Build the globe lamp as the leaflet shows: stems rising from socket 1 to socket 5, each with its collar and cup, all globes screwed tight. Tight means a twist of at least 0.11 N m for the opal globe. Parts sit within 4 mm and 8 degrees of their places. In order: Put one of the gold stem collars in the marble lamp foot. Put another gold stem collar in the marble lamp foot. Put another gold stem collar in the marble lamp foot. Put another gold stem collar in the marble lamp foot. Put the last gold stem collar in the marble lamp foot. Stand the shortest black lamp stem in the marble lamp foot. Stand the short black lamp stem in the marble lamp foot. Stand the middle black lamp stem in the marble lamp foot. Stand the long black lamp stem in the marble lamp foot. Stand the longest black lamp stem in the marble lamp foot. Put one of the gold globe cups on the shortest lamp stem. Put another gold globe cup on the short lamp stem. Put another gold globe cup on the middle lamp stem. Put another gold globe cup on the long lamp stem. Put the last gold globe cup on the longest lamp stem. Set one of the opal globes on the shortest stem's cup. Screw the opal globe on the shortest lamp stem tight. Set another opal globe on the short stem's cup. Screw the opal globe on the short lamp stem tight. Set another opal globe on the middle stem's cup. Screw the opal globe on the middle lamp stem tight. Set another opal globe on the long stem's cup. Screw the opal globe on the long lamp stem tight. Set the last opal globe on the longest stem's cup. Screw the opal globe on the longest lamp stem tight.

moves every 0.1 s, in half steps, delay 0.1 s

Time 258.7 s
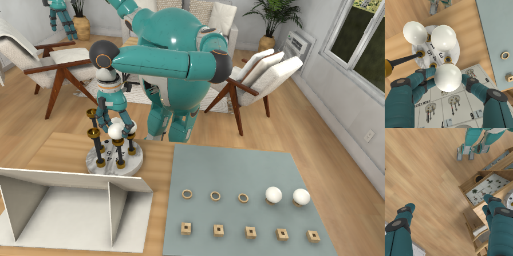C538 R369578501500600499580499440126t500425646i512574647m488574647e375521576 L452612384500600501584500446044t500530645i512469647m488470646e523562405

L500500500500606500500
L500500500500606500500
L500500500500606500500
L501500501499604501500
L501500501499604501500
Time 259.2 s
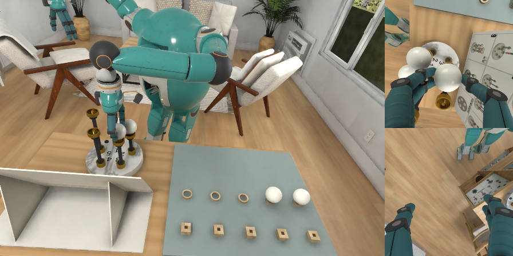C538 R369578501500600499580499440126t500425646i512574647m488574647e375521576 L452612384500600501510501400043t500530645i512469647m488470646e523563404

L500500500500606500500
L500500500500606500500
L500500500500606500500
L500500500500604500500
L500500500501604501500
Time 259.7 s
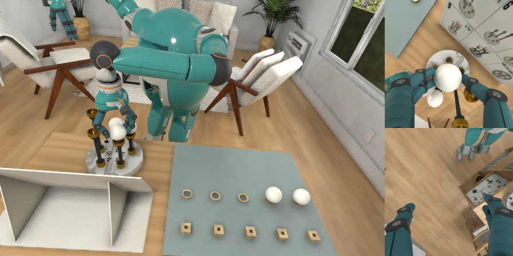C538 R369578501500600499580499440126t500425646i512574647m488574647e375521576 L452612384500600500415500447043t500529645i512469647m488470646e523564404

L501500501500604500500
L503500500500604500500
L501500499500606500500
L500500500500606500500
L500500500500604500500e500494500
